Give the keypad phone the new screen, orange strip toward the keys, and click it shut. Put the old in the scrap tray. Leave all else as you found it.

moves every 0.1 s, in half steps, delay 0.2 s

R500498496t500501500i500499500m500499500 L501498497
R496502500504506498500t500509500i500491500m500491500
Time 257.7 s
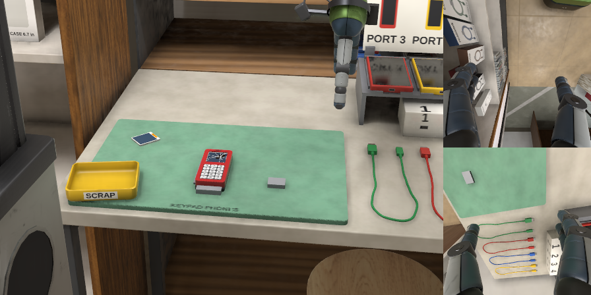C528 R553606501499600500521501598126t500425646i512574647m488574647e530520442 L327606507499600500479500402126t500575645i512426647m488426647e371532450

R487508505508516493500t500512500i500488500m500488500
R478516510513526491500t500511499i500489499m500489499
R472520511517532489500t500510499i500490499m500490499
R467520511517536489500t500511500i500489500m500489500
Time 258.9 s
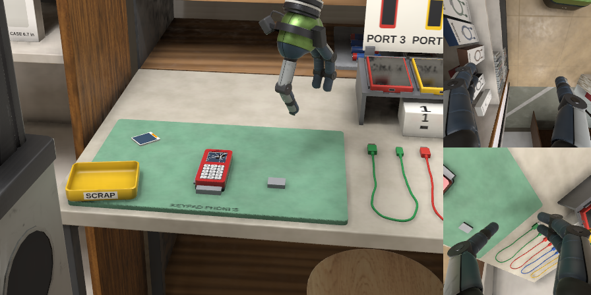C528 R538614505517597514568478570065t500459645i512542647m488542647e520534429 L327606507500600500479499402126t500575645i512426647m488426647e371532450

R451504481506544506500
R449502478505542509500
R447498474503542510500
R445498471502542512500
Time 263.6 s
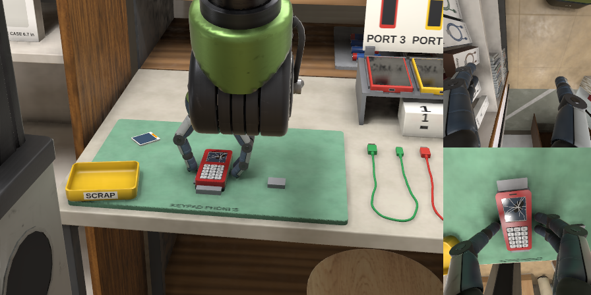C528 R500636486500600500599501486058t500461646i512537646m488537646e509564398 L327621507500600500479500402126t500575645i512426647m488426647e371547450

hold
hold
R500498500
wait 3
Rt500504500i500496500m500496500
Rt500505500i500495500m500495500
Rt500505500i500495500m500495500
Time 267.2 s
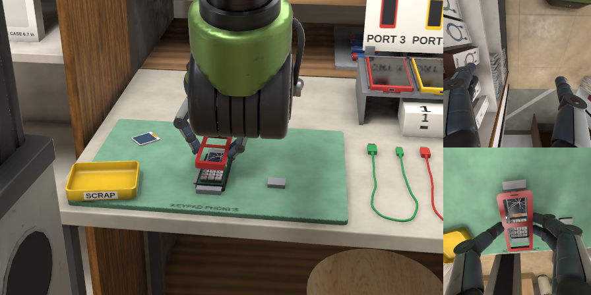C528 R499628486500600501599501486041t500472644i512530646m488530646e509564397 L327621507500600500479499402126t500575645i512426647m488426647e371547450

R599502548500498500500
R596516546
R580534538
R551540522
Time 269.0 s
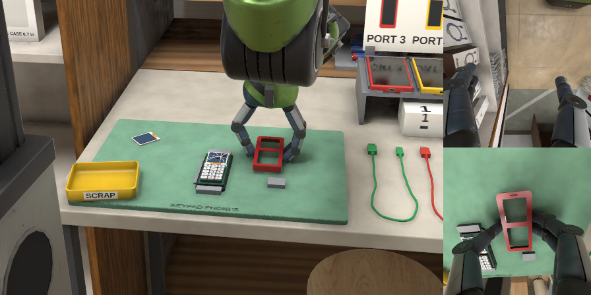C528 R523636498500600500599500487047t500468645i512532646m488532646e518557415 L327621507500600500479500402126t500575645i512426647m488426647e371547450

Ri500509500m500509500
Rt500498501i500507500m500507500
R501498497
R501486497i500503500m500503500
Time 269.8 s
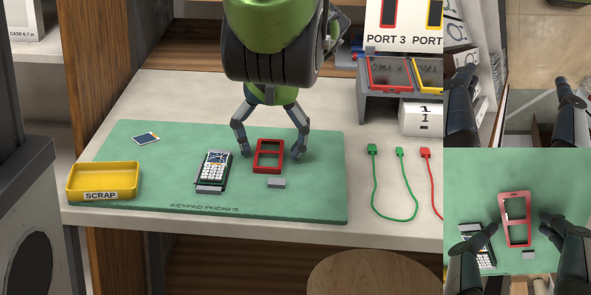C528 R523634498500600501599500487068t500459646i512544646m488544646e518558415 L327621507500600500479499402126t500575645i512426647m488426647e371547450

R407476476
R401492474
R415496478
R447498486
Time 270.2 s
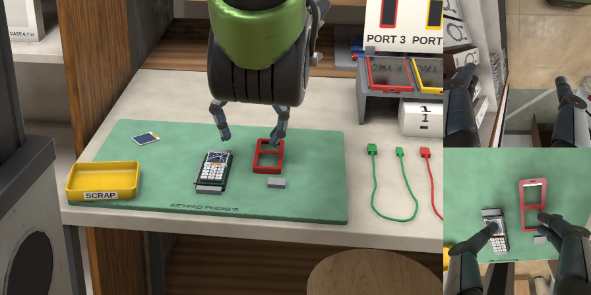C528 R512627495500600501599500487064t500459646i512541646m488541646e513561408 L327621507499600500479500402126t500575645i512426647m488426647e371547450

hold
R495500496
hold
hold
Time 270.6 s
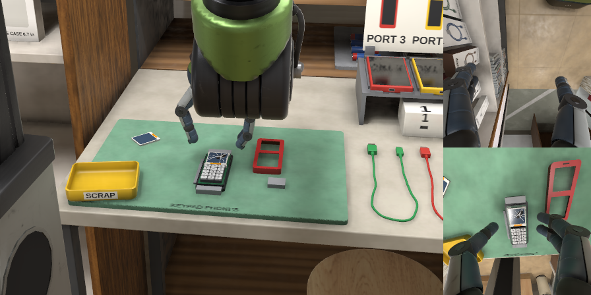C528 R500626493500600500599500487064t500459646i512540646m488540646e509562404 L327621507500600500479500402126t500575645i512426647m488426647e371547450

hold
Rt500495501i500504501m500504501
Rt500484503i500515503m500515503
Rt500475501i500522502m500522502
Rt500476499i500528499m500528499
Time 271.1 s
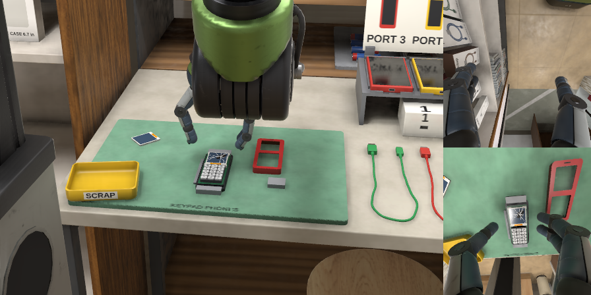C528 R500627492500600500599500487066t500458646i512541647m488541647e509562404 L327621507500600500479500402126t500575645i512426647m488426647e371547450

Rt500481497
hold
hold
hold
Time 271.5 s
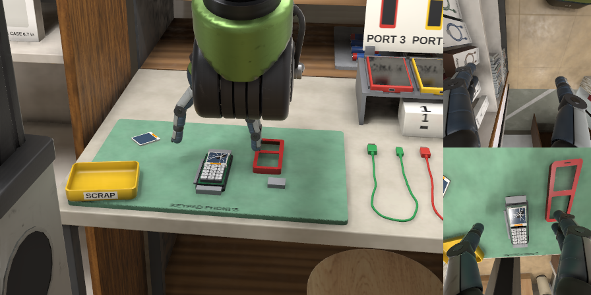C528 R500627492500600500599501487117t500433647i512568648m488568648e509562404 L327621507500600500479499402126t500575645i512426647m488426647e371547450

R502504499t500504500i500496500m500496500
R504510498501502497500t500512500i500489500m500489500
R503516496t500512500i500489499m500489499
R501516497t500511500i500490499m500491499
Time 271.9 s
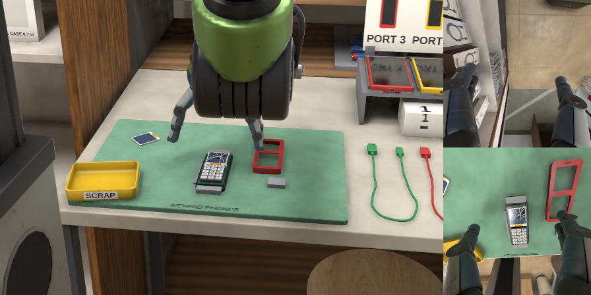C528 R500627493500600501599500487125t500428646i512571647m488571647e509562404 L327621507500600500479500402126t500575645i512426647m488426647e371547450

R501516497t500511499i500490499m500490499
R502514499t500511500i500489500m500489500
R503516496t500511500i500488500m500488500
R503518496t500512496i500488497m500488497
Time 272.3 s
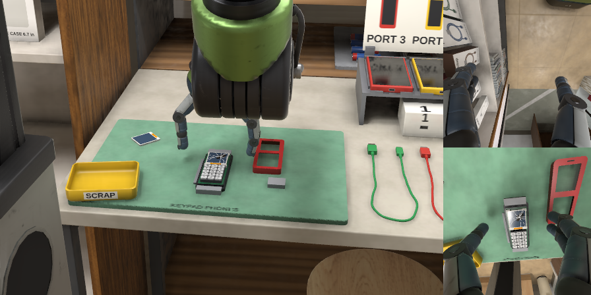C528 R501630492501600501599499486095t500444646i512556646m488556647e509562404 L327621507500600500479500402126t500575645i512426647m488426647e371547450

R501524497t500512492i500488492m500488493
R501528497499500498500t500513486i500487487m500487487
R501528497t500512487i500488487m500488487
R501522497t500507494i500495496m500494495
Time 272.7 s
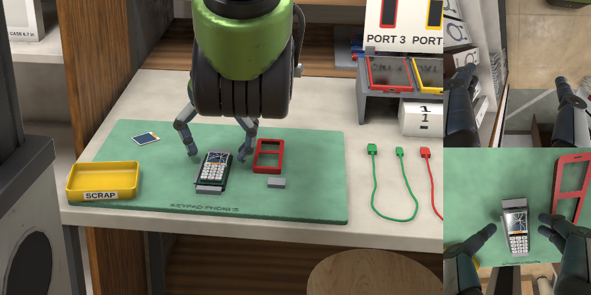C528 R501633492501600501599499486067t500457642i512542643m488542644e509562405 L327621507500600500479500402126t500575645i512426647m488426647e371547450

R501512497t500505498i500497499m500497499
Rt500501499i500499498m500499498
Rt500502498i500498497m500498497
Ri500498498m500498498
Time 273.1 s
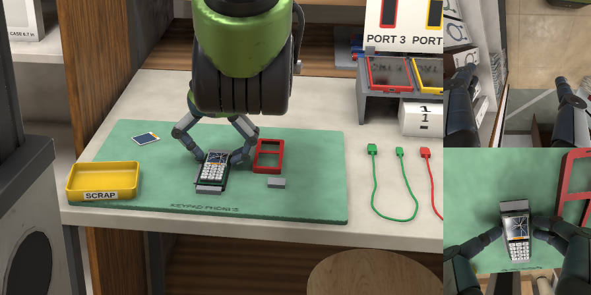C528 R501638492502600500599498486045t500469631i512531633m488531633e509562406 L327621507500600500479499402126t500575645i512426647m488426647e371547450

Rt500503499i500497499m500497499
Rt500505498i500496499m500496499
Rt500505500i500495500m500495500
Rt500504501i500495500m500495500
Rt500503501i500495500m500495500
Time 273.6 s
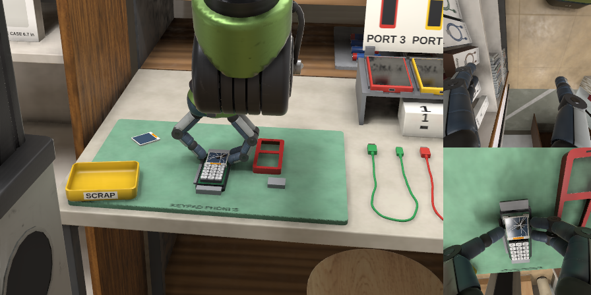C528 R501638492502600500599498486038t500473629i512527630m488527630e509562406 L327621507500600500479499402126t500575645i512426647m488426647e371547450

Rt500504500i500495500m500495500
Rt500505500i500495500m500495500
Rt500501500i500499500m500499500
Rt500502499i500498499m500498499
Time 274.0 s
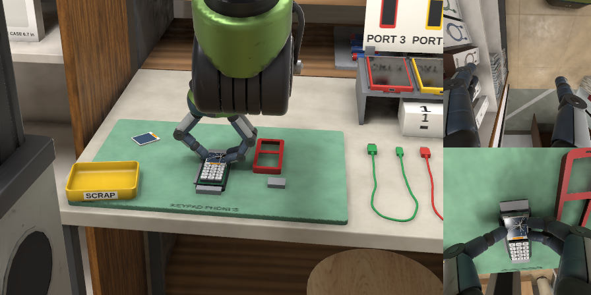C528 R501638492502600500599498486027t500478629i512522631m488522631e509562406 L327621507500600500479500402126t500575645i512426647m488426647e371547450

Rt500502498
Rt500505498i500496498m500496498
Rm500495498
Rt500505498i500495498
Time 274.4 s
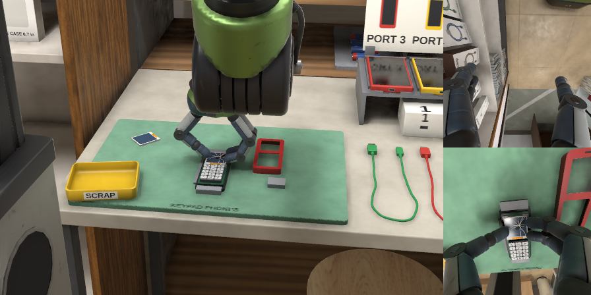C528 R501638492502600500599498486024t500480628i512521631m488521631e509562406 L327621507500600500479500402126t500575645i512426647m488426647e371547450

Rt500506498
R501500497i500494498m500494498
R501496497
R502494499
R502490499
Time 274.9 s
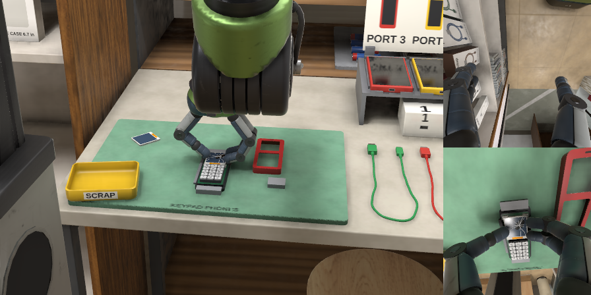C528 R501638492502600500599498486024t500480628i512521630m488521631e509562406 L327621507500600500479500402126t500575645i512426647m488426647e371547450

R502480499
R503472496
R502462495
R500458496
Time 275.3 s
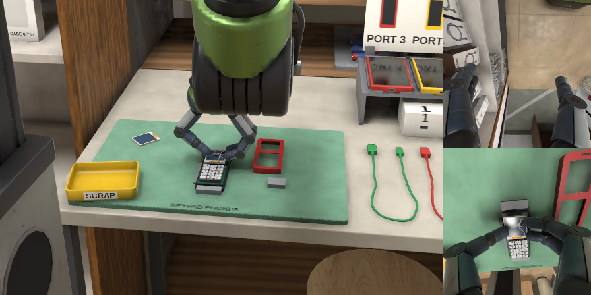C528 R501636492502600500599498486024t500479629i512520630m488520631e509562405 L327621507500600500479499402126t500575645i512426647m488426647e371547450

R500468496
R501482497
hold
hold
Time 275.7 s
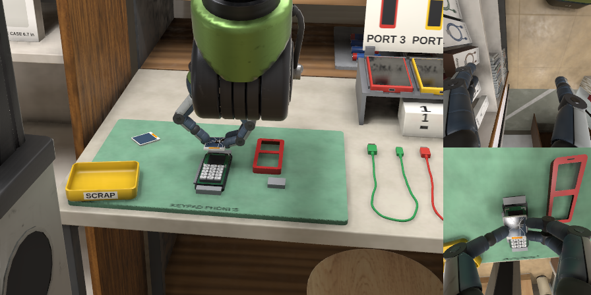C528 R501629492502600500599498486024t500479629i512520630m488520631e509562404 L327621507500600500479500402126t500575645i512426647m488426647e371547450

Rt500507496i500495498m500495498
R496498497
R470498487500504500500
R438498475502510499500
R410498465502512499500
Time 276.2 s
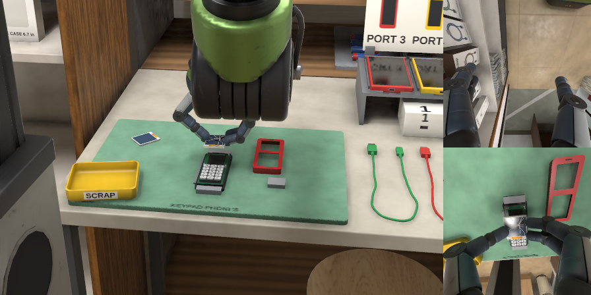C528 R500629492502600500599498486024t500479629i512520630m488520631e509562404 L327621507500600500479499402126t500575645i512426647m488426647e371547450

R398500460500514500500
R393500458500514500500
R391502459500514500500
R390500458500514500500
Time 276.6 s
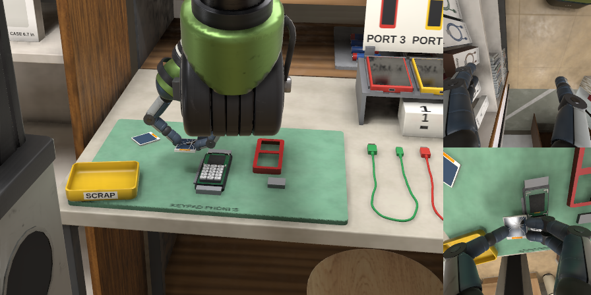C528 R487629487503600500598497480024t500479629i512520631m488521631e506564397 L327621507500600500479500402126t500575645i512426647m488426647e371547450

R392498457500514500500
R400496459501514502500
R413496466501512502500
R444498476501508502500
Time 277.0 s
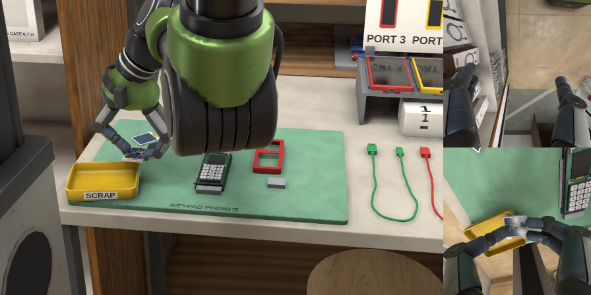C528 R467629480504600499596496471024t500479629i512520631m488521631e503565391 L327621507500600500479499402126t500575645i512426647m488426647e371547450

hold
hold
R502498499
hold
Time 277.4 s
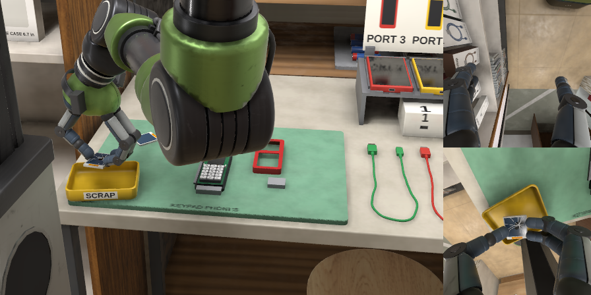C528 R455629475503600500594497465024t500479629i512520631m488521631e501566389 L327621507500600500479500402126t500575645i512426647m488426647e371547450

R501500497
R503514496
R502530495
R502542495
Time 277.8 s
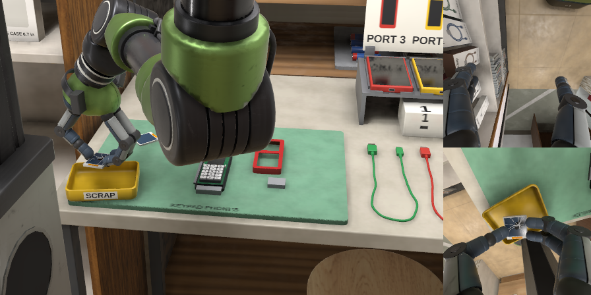C528 R455629476503600500594497465024t500479629i512520631m488521631e501566389 L327621507499600500479499402126t500575645i512426647m488426647e371547450

R500544496
R501538497
R502526499
R502514499
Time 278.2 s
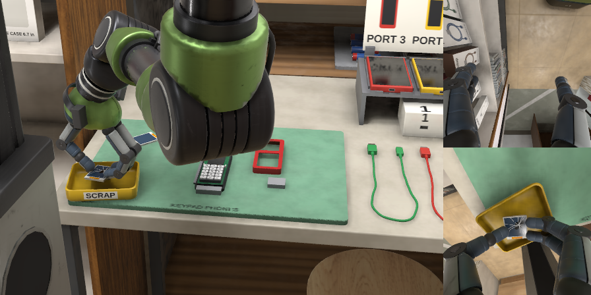C528 R455635475503600500594497465024t500479629i512520631m488521631e501566389 L327621507500600500479500402126t500575645i512426647m488426647e371547450

hold
hold
hold
Rt500504498i500498499m500498499
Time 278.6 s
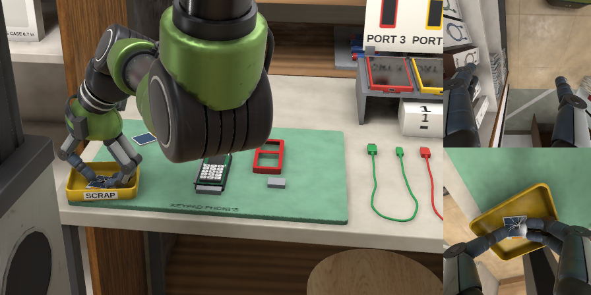C528 R455639475503600500594497465024t500479629i512521631m488521631e501566390 L327621507500600500479500402126t500575645i512426647m488426647e371547450

Rt500501500i500499500m500499500
Rt500498500i500502500m500502500
Rt500497500i500503500m500503500
Rt500495500i500505500m500505500
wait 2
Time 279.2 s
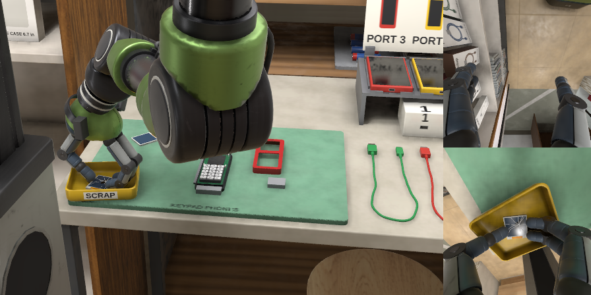C528 R455639475503600500594497465027t500478629i512522631m488522631e501566390 L327621507500600500479499402126t500575645i512426647m488426647e371547450

Rt500498501
R503490496
R503474496t500499500
R505458504500504500500
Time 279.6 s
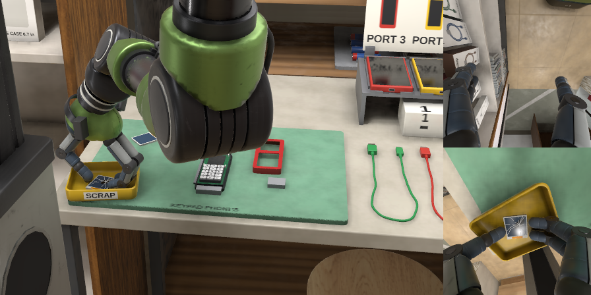C528 R455639475503600500594497465034t500474629i512525631m488526631e501566390 L327621507500600500479500402126t500575645i512426647m488426647e371547450

R509444520500510500500
R516450546501520502500
R524468573501532502500
R531488595501540502500
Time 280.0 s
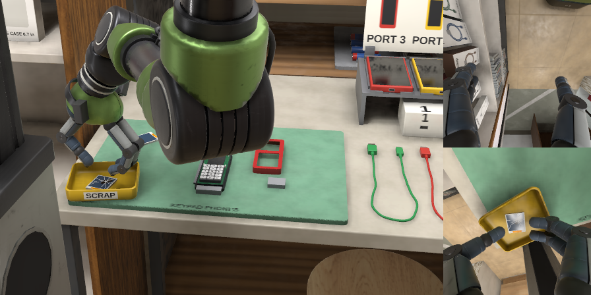C528 R456631477503600500592497462035t500473629i512526631m488526631e501566390 L327621507500600500479500402126t500575645i512426647m488426647e371547450

R534496604501544502500
R538498607503546501500
R538498607504546503500
R535500602504544503500
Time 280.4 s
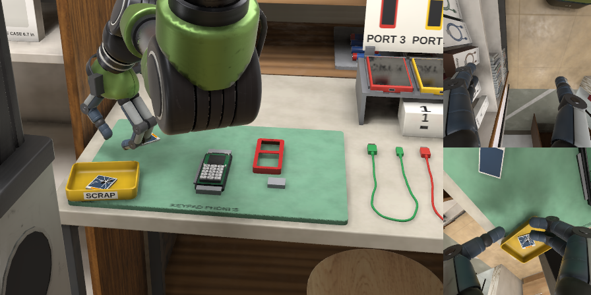C528 R460629492502600499582498443035t500473629i512526631m488526631e499563400 L327621507500600500479500402126t500575645i512426647m488426647e371547450

R533500594503542501500
R524498569503532501500
R514498538
R504498511
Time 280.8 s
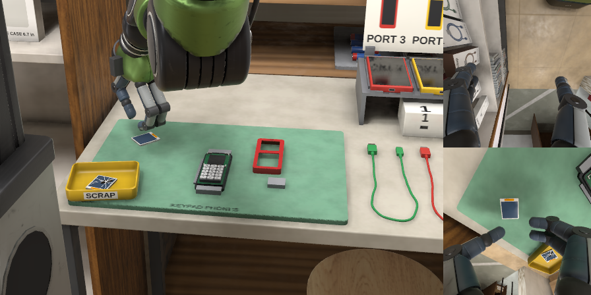C528 R467629513500600500561500421035t500473629i512526631m488526631e497558414 L327621507499600500479500402126t500575645i512426647m488426647e371547450

hold
hold
hold
R502516499t500497501i500503500m500503500
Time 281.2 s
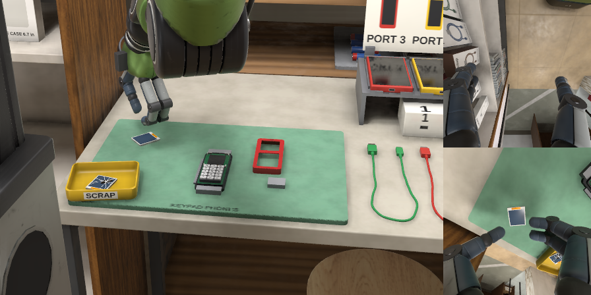C528 R468629516500600500557500418035t500473629i512526631m488526631e497556418 L327621507500600500479500402126t500575645i512426647m488426647e371547450

R503534501
R503546501500502500500t500498500
R502546499
R501538497
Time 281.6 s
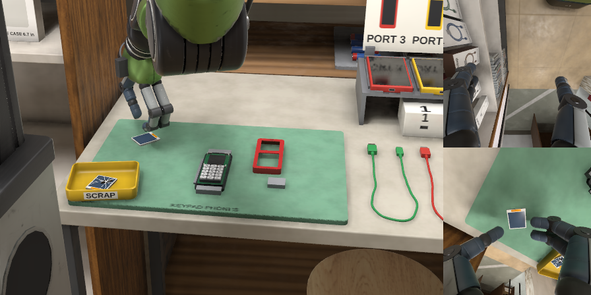C528 R468633516500600500557500418040t500471630i512528631m488528631e497556419 L327621507500600500479500402126t500575645i512426647m488426647e371547450

R501528497
hold
R502504499
hold
